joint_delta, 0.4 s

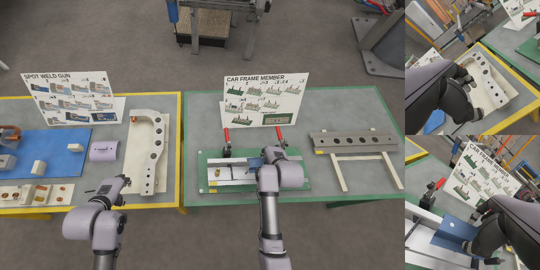R joints -1 -5 104 -8 -65 6, 473 -258 215, 0 0 -100, 99 -12 0, 21, tips 14 21 124, 22 68 126, 5 45 63, -12 43 56, -28 41 51. L joints -24 4 132 2 -71 3, 341 281 262, 0 0 -100, -100 0 0, 44, tips 15 -17 124, 23 -76 125, 5 -76 125, -11 -40 66, -27 -37 59. Torso joints 713. Base. Head 0 64. Camera 222 0 985, 44 0 -90, 0 -100 0

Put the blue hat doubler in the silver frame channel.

R494509429502576514485t503511498i499489498m500500500r500500500l500500500 L500500500500500500501t500500500m500500500r500500500l500500500 B500500500 E501500
